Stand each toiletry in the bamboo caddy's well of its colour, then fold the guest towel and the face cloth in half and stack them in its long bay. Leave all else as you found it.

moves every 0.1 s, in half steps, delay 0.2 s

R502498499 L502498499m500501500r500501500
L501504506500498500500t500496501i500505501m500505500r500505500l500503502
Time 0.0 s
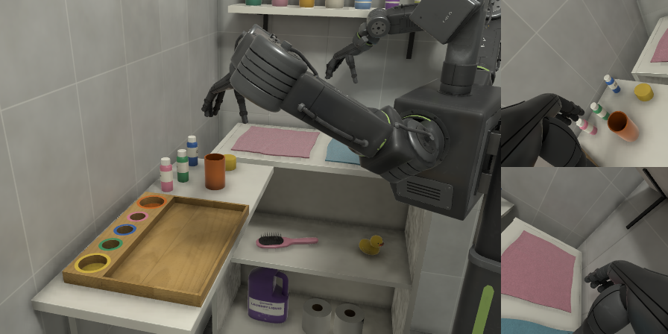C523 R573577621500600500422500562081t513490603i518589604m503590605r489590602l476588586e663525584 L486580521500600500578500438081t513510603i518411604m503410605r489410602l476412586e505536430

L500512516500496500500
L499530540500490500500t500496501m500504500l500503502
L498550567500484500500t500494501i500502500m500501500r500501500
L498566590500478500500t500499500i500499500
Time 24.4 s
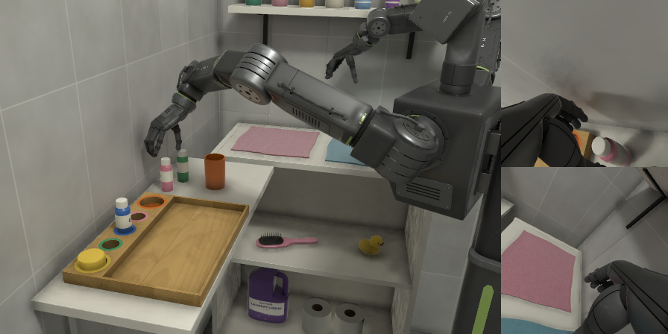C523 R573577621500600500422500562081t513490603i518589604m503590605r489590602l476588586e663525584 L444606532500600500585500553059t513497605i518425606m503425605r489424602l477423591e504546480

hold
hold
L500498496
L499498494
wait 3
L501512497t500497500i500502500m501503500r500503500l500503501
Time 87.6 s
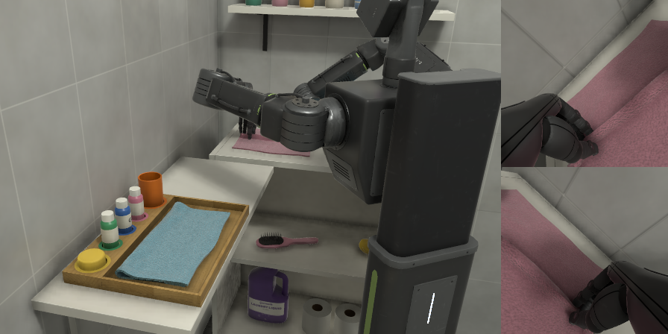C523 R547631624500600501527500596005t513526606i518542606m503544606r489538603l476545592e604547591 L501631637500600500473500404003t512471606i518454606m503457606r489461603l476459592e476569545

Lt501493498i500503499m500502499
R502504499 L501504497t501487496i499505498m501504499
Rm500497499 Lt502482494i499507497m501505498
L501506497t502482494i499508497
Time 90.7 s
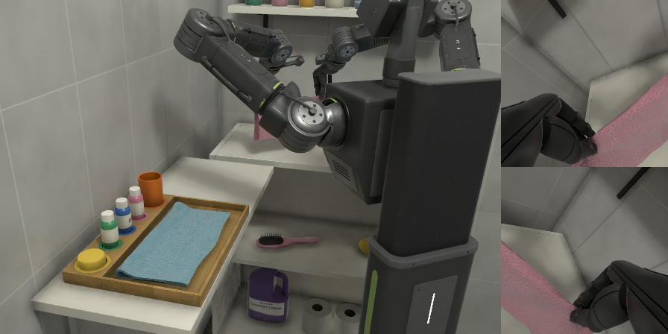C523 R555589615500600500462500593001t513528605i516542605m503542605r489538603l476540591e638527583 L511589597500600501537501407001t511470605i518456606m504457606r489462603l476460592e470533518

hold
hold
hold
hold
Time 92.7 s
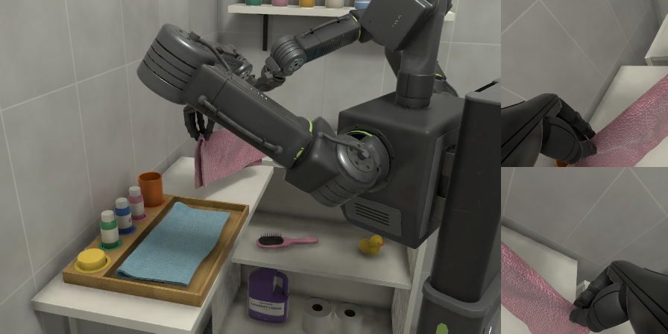C523 R499590547500600500420500559001t514528605i516542605m503542605r489538603l476540591e587528561 L471590508500600500580500441001t511470605i518457606m504456606r489462603l476460592e473532421

B468517571
B471516564
B475513556
Rt500518494 B479511548
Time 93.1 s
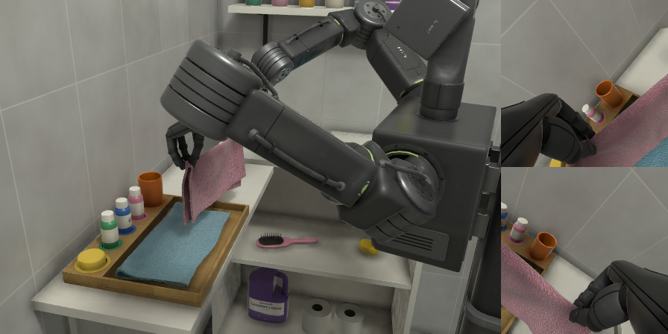C523 R487589510500600500408500540001t514528605i516543605m503542604r489538603l476540591e569528544 L468590467500600500592500460001t510470605i518457606m504456606r489462603l476460592e489532382

B483509539
B487507528
B492504517
hold
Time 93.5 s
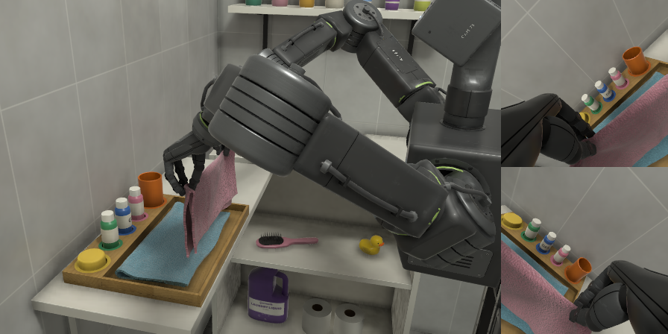C523 R483589486500600500404500527001t514529605i516543605m503541604r489538603l476540591e560528531 L471589440500600500596500474001t510470605i518457606m504456606r489462603l476460592e504532360

hold
hold
hold
hold
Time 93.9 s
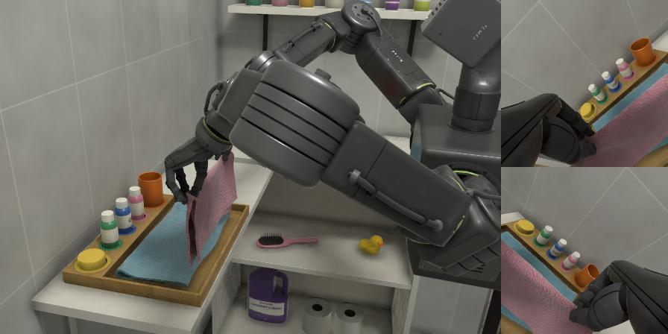C523 R483590481500600500403500524001t514529605i516543606m503541604r489538603l476540591e559528528 L472590435500600500597500477001t510470605i518457606m504456606r489462603l476460592e508532355

hold
hold
hold
hold
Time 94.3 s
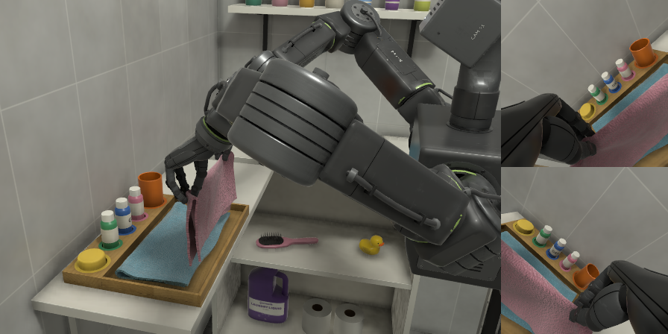C523 R483589481500600500403500524001t514529605i516543606m503541604r489538603l476540591e559528528 L472589435500600500597500476001t510470605i518457606m504456606r489462603l476460592e508532355

hold
R504512502 L504512502
R503528505 L501528506
R495548510 L492548510
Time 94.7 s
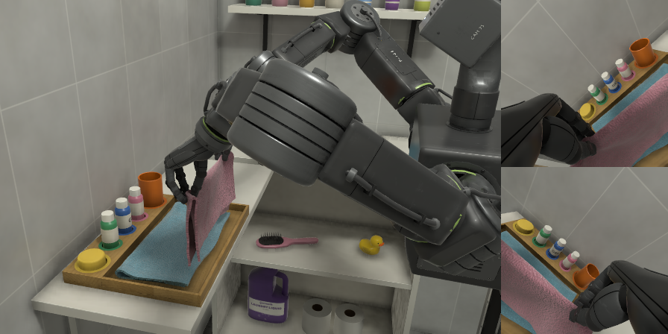C523 R483590481500600500403500524001t514529605i516543606m503541604r489538603l476540591e559528528 L472590435500600500597500476001t510470605i518457606m504456606r489462603l476460592e508532355

R482562513500502500500 L479560512500502500500
R467566515 L466566513
R457564514e459534490 L457566514e473530528
R452562513500500500500e457534486 L452564513
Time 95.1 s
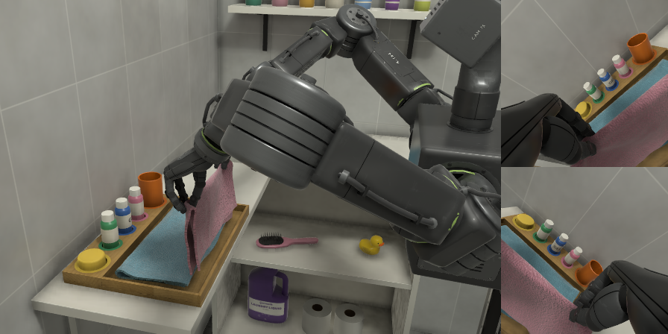C523 R482596483500600500403500524001t514529605i516543606m503541604r489538603l476540591e556531529 L470596437500600500597500476001t510470605i518457606m504456606r489462603l476460592e505535358

R450560514 L450560514
R450560514 L449560512
R448560515 L449560512
R448560515 L449562512
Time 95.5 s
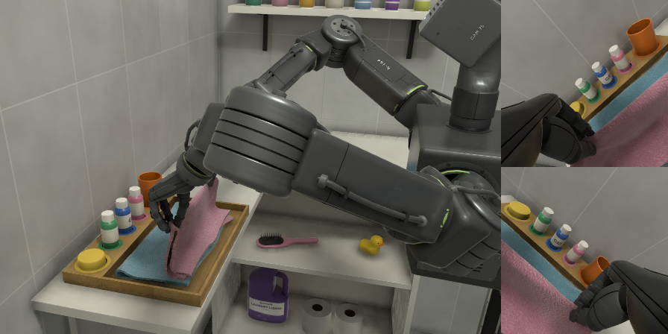C523 R474608485501600500403501524001t514529605i516543606m503541604r489538603l476540591e549537527 L462608439501600500597499476001t510470605i518457606m504456606r489462603l476460592e501540362

R450560514e462562495 L449560512
R458550511e467560496 L458550511
R467540508 L467538508
R481522504 L481522504
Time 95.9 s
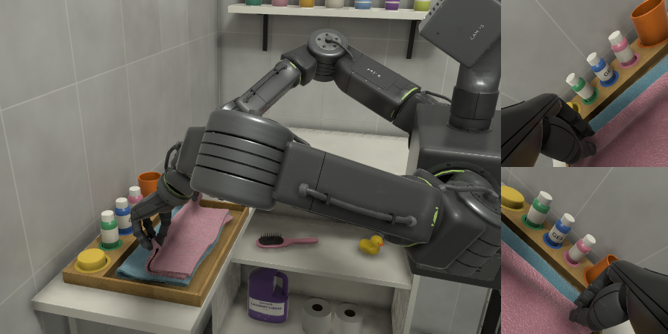C523 R465618487501600500403501524001t514529605i516543606m503541604r489538603l476540591e543545526 L453618441501600500597499476001t510470605i518457606m504456606r489462603l476460592e496547367

hold
hold
hold
R503498501i500490496 L503498501
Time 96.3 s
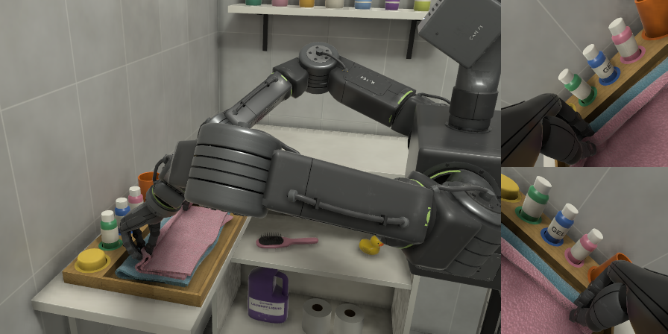C523 R460624488500600500403500524001t514529605i516543606m503541604r489538603l476540591e540551525 L448624442501600500597499476001t510470605i518457606m504456606r489462603l476460592e494550370

R503496501t499512496i501495498m500503500r500505500l499505501 L502496499t503490496i499502498m500501498r500495500l499496501
Rt499501498i502508501m500511501r499511501l499513501 L502494499t503501499i500491501m500492500r499487500l499489501
R503494501t498493499i501514501m500512500r500518500l500517501 L502494499t502509500i500485501m500489500r500482500l500482500
Rt498491499i500516500m500513501r500512500 L503494501t502511501i500487500m500488500r500488500l501484500
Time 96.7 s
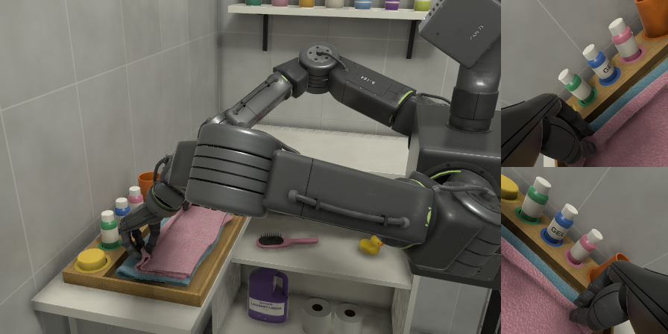C523 R460623488500600500403500524002t514528605i517543606m503543604r489541602l476542592e540551525 L448623442500600500597500476002t510469604i518456606m504455605r489459602l476458592e494551370

R502492499r501507499 L503492501i500492499r501492500l501491499
R502482499t500496500i500505498r500505499l501505499 L503482501t500504500i500498499r500496500l501496499
R502466499t500499500i500501499 L502466499r500497500e505482501
R504434500r500503500 L504436500e513466494
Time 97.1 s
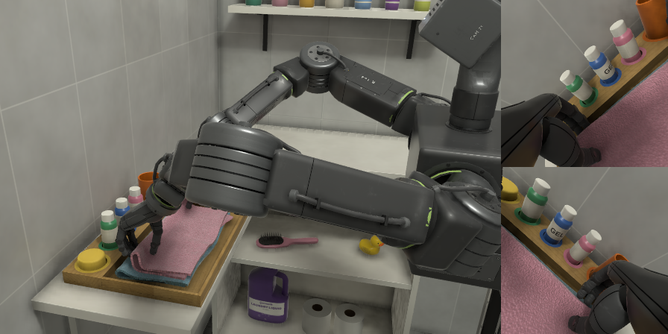C523 R460623488500600500403500524025t512521604i518558606m503557605r489555602l476557592e540551525 L448622442500600500597500476025t513479605i518442606m504442605r489444602l476441592e495550370

R511406498 L511408498e520454490
R531390493 L531390493e527448479
R553390484 L554388486e532446469
R582402476 L580400477e538448458
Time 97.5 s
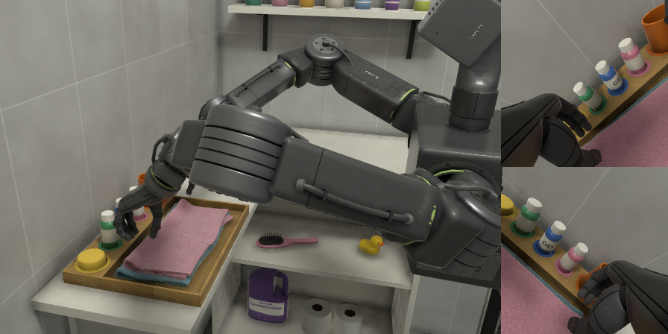C523 R461611488500600500403500525026t512520604i518558605m503558605r489559602l477560592e542546526 L449611442500600500597500476025t512480605i518442605m504441605r489442602l477440592e497545368

R600418472 L598418473e539454456
R607432473 L606432471e539460456
R604442475 L603442473e537464461
R583456478 L583456478
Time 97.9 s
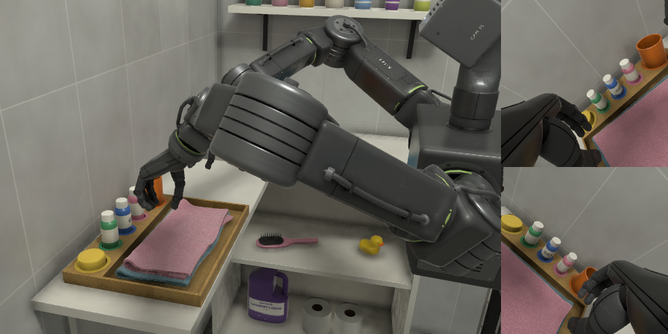C523 R474595485499600500403499524026t512520604i518558605m503558605r489559602l477560592e551536529 L462595439500600500597500476025t512480605i518442605m504441605r489442602l477440592e503536361

R561470484 L559470485
R533486492 L533484492
R514494496 L514494496
hold
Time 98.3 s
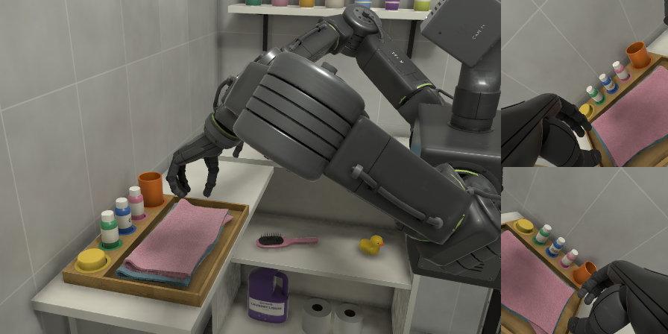C523 R487587482499600500403499524026t512520604i518558605m503558605r489559602l477560592e560530532 L476588436500600500597500476025t512480605i518442605m504441605r489442602l477440592e509531355

hold
hold
hold
hold
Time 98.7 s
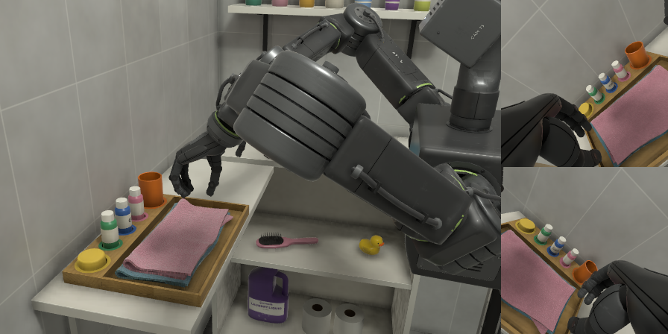C523 R488587481500600500403500524026t512520604i518558605m503558605r489559602l477560592e561530532 L477587435500600500597500476025t512480605i518442605m504441605r489442602l477440592e510530355

hold
hold
hold
hold
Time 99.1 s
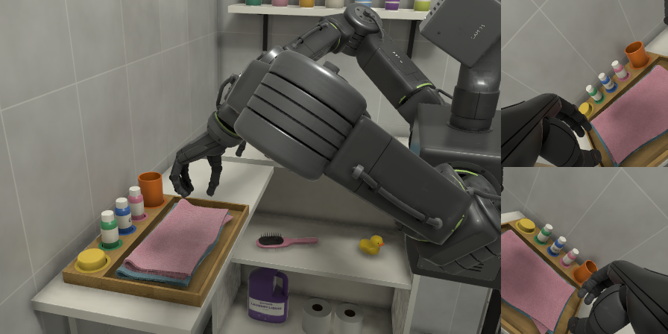C523 R488587481500600500403500524026t512520604i518558605m503558605r489559602l477560592e561530532 L477587435500600500597500476025t512480605i518442605m504441605r489442602l477440592e510530355

hold
hold
hold
hold
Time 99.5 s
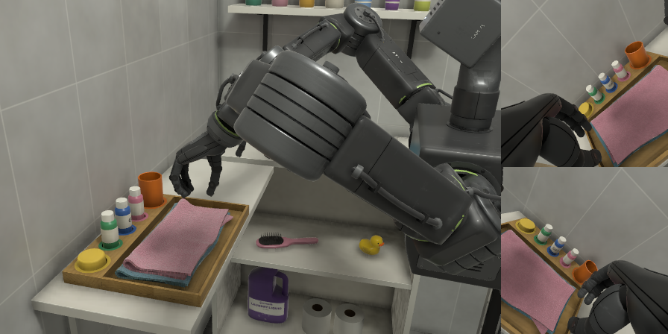C523 R488587481500600500403500524026t512520604i518558605m503558605r489559602l477560592e561530532 L477587435500600500597500476025t512480605i518442605m504441605r489442602l477440592e510530355

done
